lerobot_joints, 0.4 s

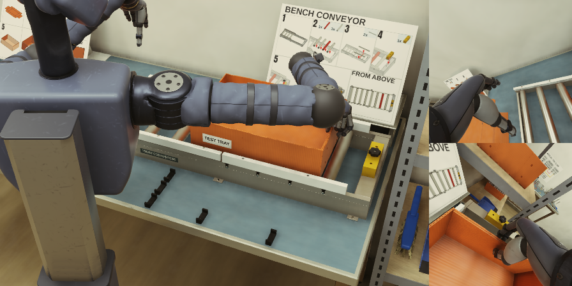R joints 100 95 -114 100 54 -95 121, 335 -648 158, 0 0 -100, -39 -92 0, 17, tips 15 31 124, 23 63 126, 6 63 125, -10 40 66, -22 39 60. L joints 73 -7 -50 80 24 -108 54, 587 -85 334, 0 0 -100, -100 0 0, 96, tips 15 12 123, 21 -106 124, 4 -106 125, -13 -107 122, -28 -104 102. Torso joints 759. Base. Camera -959 -361 1132, 78 3 -62, 3 -100 -2
{"right_j1.pos": 99.6, "right_j2.pos": 95.2, "right_j3.pos": -113.9, "right_j4.pos": 100.4, "right_j5.pos": 54.3, "right_j6.pos": -94.8, "right_j7.pos": 121.3, "right_grip.pos": 18, "right_thumb_x.pos": 15.2, "right_thumb_y.pos": 30.9, "right_thumb_z.pos": 124.3, "right_index_x.pos": 23.4, "right_index_y.pos": 63.0, "right_index_z.pos": 125.8, "right_middle_x.pos": 6.1, "right_middle_y.pos": 63.0, "right_middle_z.pos": 125.0, "right_ring_x.pos": -9.9, "right_ring_y.pos": 40.1, "right_ring_z.pos": 66.2, "right_little_x.pos": -21.5, "right_little_y.pos": 38.8, "right_little_z.pos": 60.0, "left_j1.pos": 73.1, "left_j2.pos": -7.1, "left_j3.pos": -50.2, "left_j4.pos": 80.3, "left_j5.pos": 24.1, "left_j6.pos": -108.2, "left_j7.pos": 54.3, "left_grip.pos": 100, "left_thumb_x.pos": 15.0, "left_thumb_y.pos": 12.0, "left_thumb_z.pos": 123.1, "left_index_x.pos": 21.1, "left_index_y.pos": -105.6, "left_index_z.pos": 124.2, "left_middle_x.pos": 4.0, "left_middle_y.pos": -106.2, "left_middle_z.pos": 125.3, "left_ring_x.pos": -12.6, "left_ring_y.pos": -106.9, "left_ring_z.pos": 121.5, "left_little_x.pos": -28.1, "left_little_y.pos": -104.4, "left_little_z.pos": 102.2, "t1.pos": 758.6, "forward.pos": 0.0, "left.pos": 0.0, "turn_left.pos": 0.0}

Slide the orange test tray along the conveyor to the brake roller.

{"right_j1.pos": 99.3, "right_j2.pos": 95.8, "right_j3.pos": -113.5, "right_j4.pos": 99.0, "right_j5.pos": 53.9, "right_j6.pos": -93.8, "right_j7.pos": 119.6, "right_grip.pos": 16, "right_thumb_x.pos": 15.3, "right_thumb_y.pos": 31.8, "right_thumb_z.pos": 123.8, "right_index_x.pos": 23.8, "right_index_y.pos": 63.3, "right_index_z.pos": 125.9, "right_middle_x.pos": 6.1, "right_middle_y.pos": 63.2, "right_middle_z.pos": 125.0, "right_ring_x.pos": -9.9, "right_ring_y.pos": 40.1, "right_ring_z.pos": 66.2, "right_little_x.pos": -21.4, "right_little_y.pos": 38.8, "right_little_z.pos": 60.1, "left_j1.pos": 73.1, "left_j2.pos": -7.1, "left_j3.pos": -50.2, "left_j4.pos": 80.3, "left_j5.pos": 24.1, "left_j6.pos": -108.2, "left_j7.pos": 54.3, "left_grip.pos": 100, "left_thumb_x.pos": 15.0, "left_thumb_y.pos": 12.0, "left_thumb_z.pos": 123.1, "left_index_x.pos": 21.1, "left_index_y.pos": -105.6, "left_index_z.pos": 124.2, "left_middle_x.pos": 4.0, "left_middle_y.pos": -106.2, "left_middle_z.pos": 125.3, "left_ring_x.pos": -12.6, "left_ring_y.pos": -106.9, "left_ring_z.pos": 121.5, "left_little_x.pos": -28.1, "left_little_y.pos": -104.4, "left_little_z.pos": 102.2, "t1.pos": 758.6, "forward.pos": 0.0, "left.pos": 0.0, "turn_left.pos": 0.0}
